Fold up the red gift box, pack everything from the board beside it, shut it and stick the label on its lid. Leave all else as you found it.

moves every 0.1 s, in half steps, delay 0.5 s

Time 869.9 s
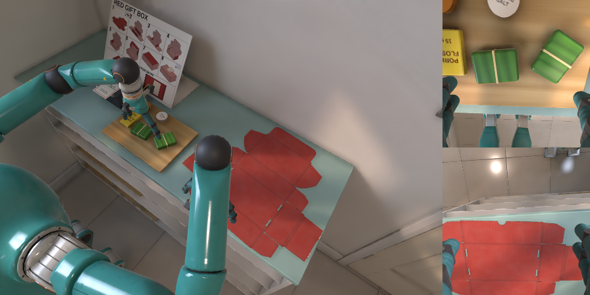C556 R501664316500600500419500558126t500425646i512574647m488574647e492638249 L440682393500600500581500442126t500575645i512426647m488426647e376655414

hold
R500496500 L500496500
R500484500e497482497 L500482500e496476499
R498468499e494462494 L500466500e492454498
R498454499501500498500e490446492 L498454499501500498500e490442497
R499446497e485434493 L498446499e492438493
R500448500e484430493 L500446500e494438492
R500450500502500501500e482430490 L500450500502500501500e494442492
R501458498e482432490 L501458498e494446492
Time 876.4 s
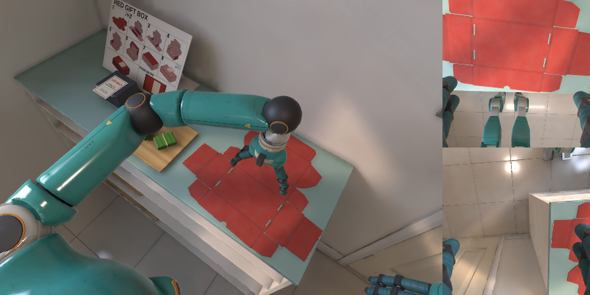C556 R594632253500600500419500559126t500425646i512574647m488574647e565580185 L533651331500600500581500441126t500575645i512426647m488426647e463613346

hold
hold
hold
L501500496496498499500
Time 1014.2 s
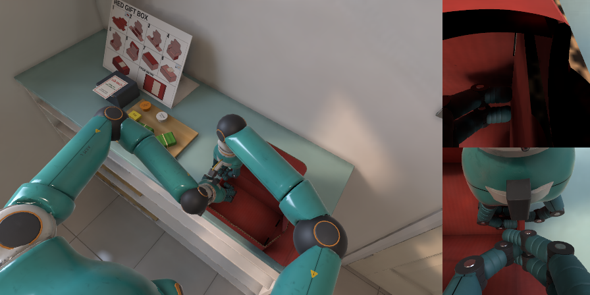C556 R514681347502600503417500555000t500505640i512493642m488494642e552621282 L512703348536575556417498555005t500511626i512489627m488489629e434640359

L499510502
hold
hold
hold
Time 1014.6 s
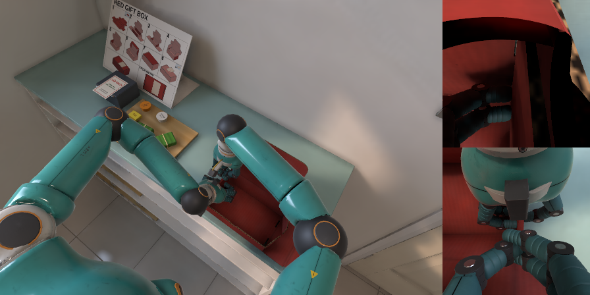C556 R514681347502600503417500555000t500505640i512493642m488494642e552621281 L512703348535575556417498555004t500511628i512489628m488489630e435640359

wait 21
Li500510496m500517489
hold
hold
hold
hold
hold
hold
hold
hold
hold
hold
hold
hold
R493512508500506500500
R487524515500510500500
R487526513500508500500
R493520508
R496518505
R499518502
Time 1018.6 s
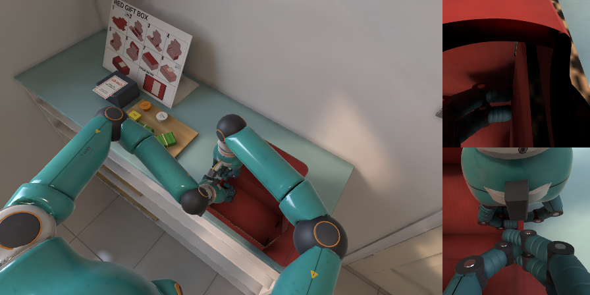C556 R514681346502600503417500555000t500505640i512493642m488494642e552621281 L512703348536575556417498556004t500511628i512490629m488490630e435640359

R500522500t500516489i500488494m500485492
R502526501t500513492i500491497m500488495 Lm500518488
R503526499t500489506i500513507m500512506
Ri500515508
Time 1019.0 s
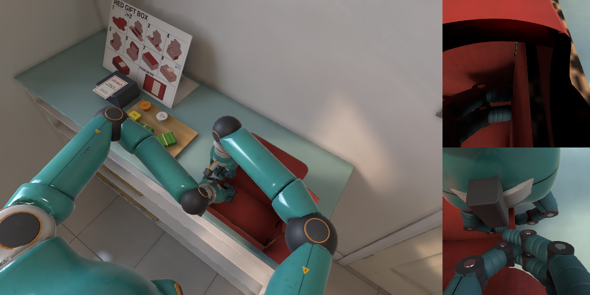C556 R511686349502600503420500559000t500505640i512493642m488494642e549624283 L512703348536575556417498556004t500511628i512490629m488490630e435640359

hold
hold
hold
hold
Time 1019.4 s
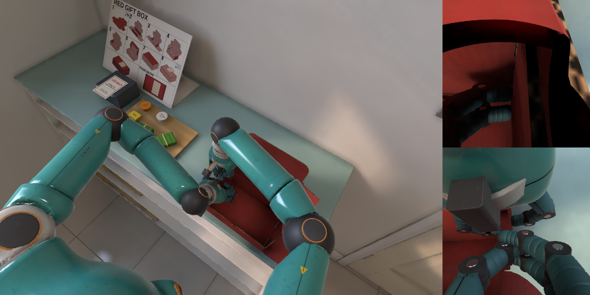C556 R510687349502600504419500559000t500508639i512489639m488490640e548625284 L513703347536575556417498555004t500511628i512490629m488490630e435640359

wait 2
R505532497
R505540497
R508544496
R508548494
R510548495t500490505
hold
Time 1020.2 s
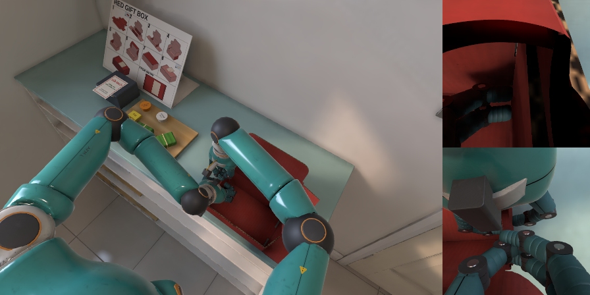C556 R511687349503600503419500559000t500505641i512491639m488493641e548625284 L513703347535575556417498555004t500511628i512490629m488490630e435640359

hold
hold
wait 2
Lt500485490m500518486
Lt500486491i500508496m500516488
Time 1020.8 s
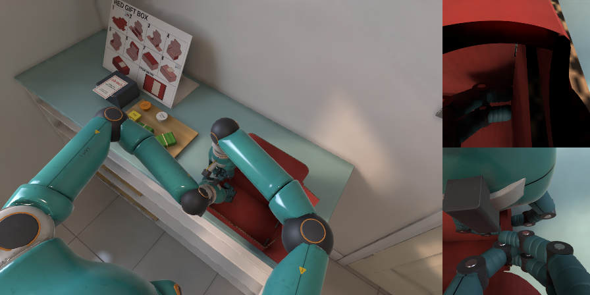C556 R510687349503600503419500559000t500505640i512490637m488492639e548625284 L512703347535575556417498555004t500511628i512490629m488490630e435640359

R508546494 Lt500489494i500505498m500513490
R508544494 Lt500493497i500502500m500511493
R508544494497500501500 Lt500495498i500500501m500509494
Lt500496499i500499501m500508494
Lt500497499m500507495
R508540494 Li500499501
R506528494 Lm500508495
R504512495
R503500497 Li500502498
R501490498
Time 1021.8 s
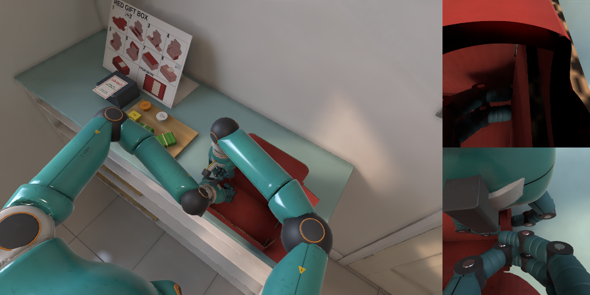C556 R510687349503600503419500559000t500504641i512490637m488492639e547625284 L512703347535575557417498555005t500511629i512489630m488489630e435640359

R500490500
Lt500496499i500503499m500508495
Lm500509495
R500502500 Lt500495499
hold
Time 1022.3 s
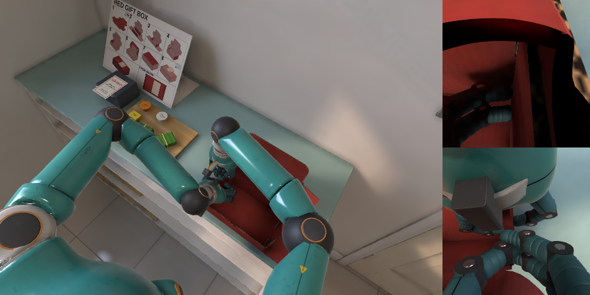C556 R511686349503600502419501559000t500505641i512492640m488494642e548625284 L513703347535575556417498555005t500512628i512488630m488490630e435640359

hold
R502502501 Lt500496499m500508495
R508490494 L499506502t500498499i500501499m500504497
R514478490e516480490 L499502502t500501500i500499500m500500501
R511482493 Lt500502500i500498500m500498500
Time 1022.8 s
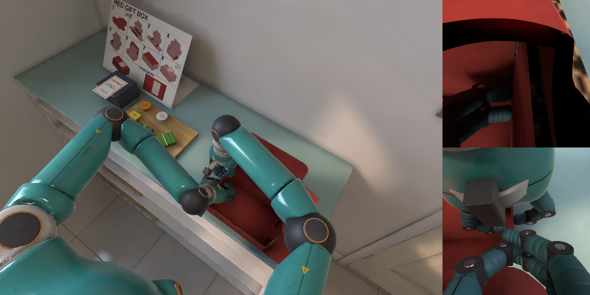C556 R511685349502600503419500559000t500505641i512493641m488494642e548624284 L513703348536574556417498555005t500512629i512489630m488490630e435640359

Lt500503500i500497500m500497500
Lt500503500i500496500m500496499
Lt500505501i500495500m500495500
Lt500505500i500495500
Lt500503500
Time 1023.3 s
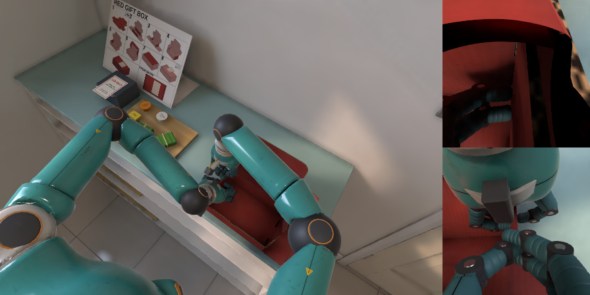C556 R512682348502600503419500559000t500505641i512493641m488494642e550622282 L512703348536575556417498555006t500512629i512489630m488489630e435640359

Li500497501
Lm500499500
hold
Li500501500
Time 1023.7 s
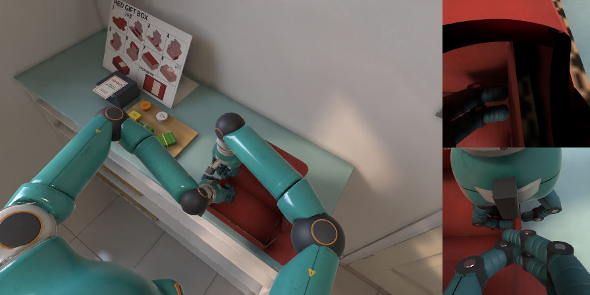C556 R513681347502600503419500559000t500505641i512493641m488494642e551621282 L513703348536574557417498555014t500516629i512484630m488485630e435640359

R525492481t500485506i500516506m500515505 Li500501500
R561480455t500472506i500526506m500526506
R579474433t500463505i500539506m500538505 Li500502500
R574474421t500458506i500537506m500536506
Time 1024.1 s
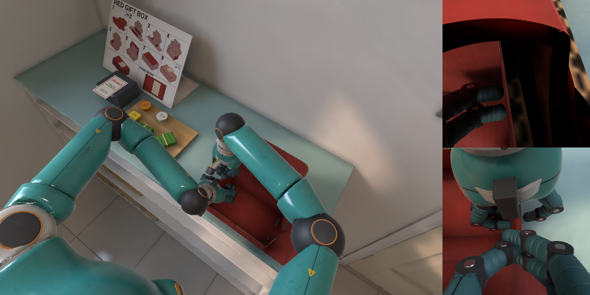C556 R513681347502600502419500559000t500505641i512493641m488494642e551621282 L513703348536574557417498555021t500519629i512480631m488482631e434640359

R567476417500496500500t500470505e576478422 Li500502500
R565480416502488501500t500486500i500517500m500517500
R567488419507474504500t500494499 Li500502500
R569500426511458506500t500495500
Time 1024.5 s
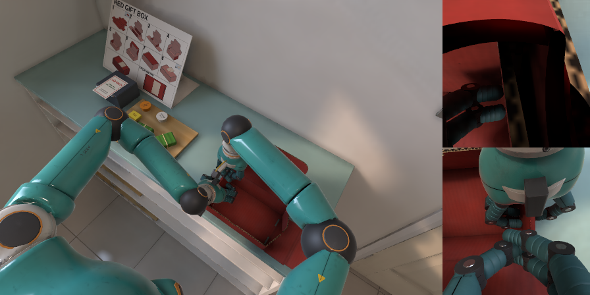C556 R519679343503600503419500559000t500504640i512494641m488495641e557620278 L512703348536574557417498555021t500519629i512480631m488482631e434640359

R565506435515450507500t500497500
R558508443516448507500
R555508447517446506500i500501500
R553508448517446506500e523500396 Li500501499
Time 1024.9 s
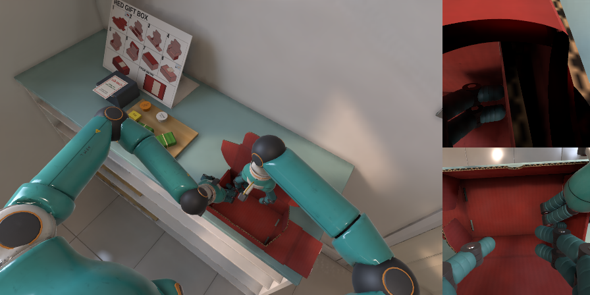C556 R532674327502600504418500557045t500467646i512529647m488529647e575616260 L513703348536574557417498556021t500519629i512481631m488482631e434640359

R548514455519448506500e517504403
R542520463523450507500e510512413
R535528471525452508500e505518422
R532526481529452509500e500512429
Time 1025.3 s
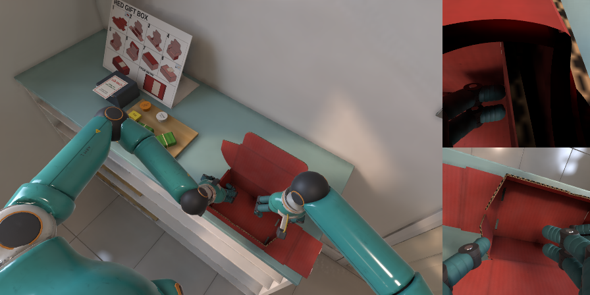C556 R548674310494599515403490524060t500461646i512537647m488538647e588619236 L513703348536574557417498555020t500519629i512482631m488482631e434640359

R525542487532454511500
R521548494534456511500
R516550501535458514500
R512552508537460514500 Lt500499500
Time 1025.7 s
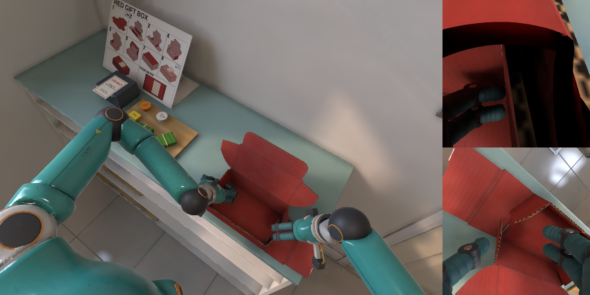C556 R558677300481595525403485483060t500461646i512538647m488538647e592621215 L513703348536574556417498555020t500519629i512482630m488482631e435641359

R510554509538460512500
R510552509538460512500
R507538504527472509500
R502516501511488504500
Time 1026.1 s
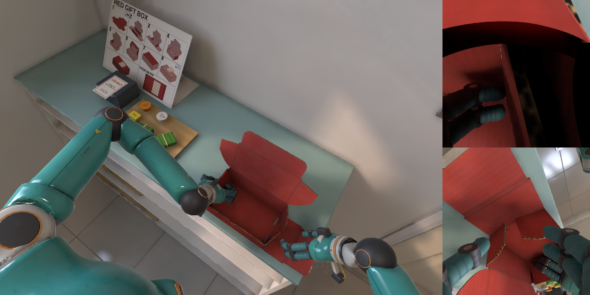C556 R563684298464585537416487448060t500461646i512538647m488538647e591625202 L512703348536574557417498555020t500520629i512482630m488482631e434640359

Li500500501
hold
R500502500
hold
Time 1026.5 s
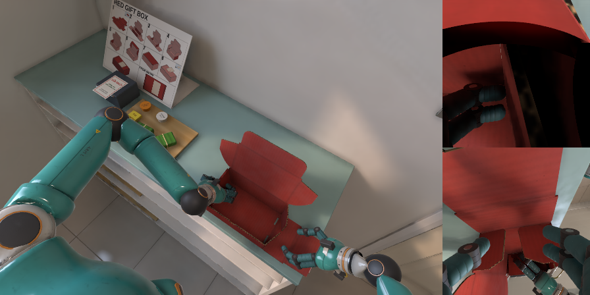C556 R565695300443569544436497423060t500461646i512538647m488538647e591638201 L512703348536574557417498555020t500519629i512482630m488482631e434640359

R498504506502498501500t500494500i500506500m500505500
R494510517503496503500t500486500i500515500m500514500
R494514525503494505500t500478500i500522500m500522500e496538524
R494512519t500477500i500523500m500523500e496536518 Lt500499500
R493512508t500473498i500527498m500527498e496524507 Li500500499
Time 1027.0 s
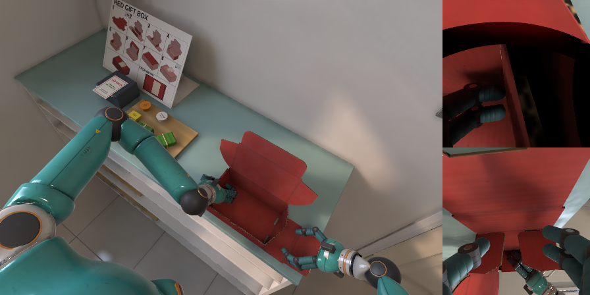C556 R565697300439566545440500420060t500461646i512538647m488538647e591642201 L512703348536574557417498555020t500519629i512482631m488482631e434640359

R492510506t500473493i500527492m500527492e497512503
R489510507t500474486i500528486m500528486e498508506
R484512510e499508508
R481506513t500489492e499506510
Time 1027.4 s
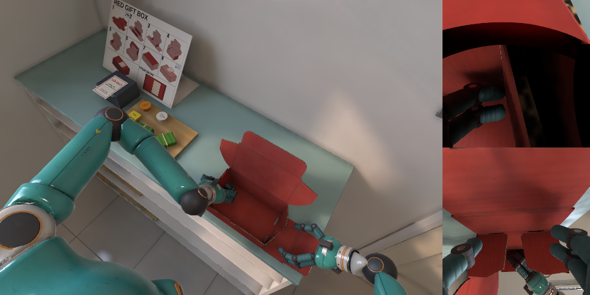C556 R564699303437564544443500418086t500448646i512551647m488551647e590646205 L512703348536574557417498555020t500519629i512482631m488482631e435640359

R475504517m500504497e498506514
R472502520t500498499e499506516 Li500501500
R468502521e498506518
R468502521e498506518
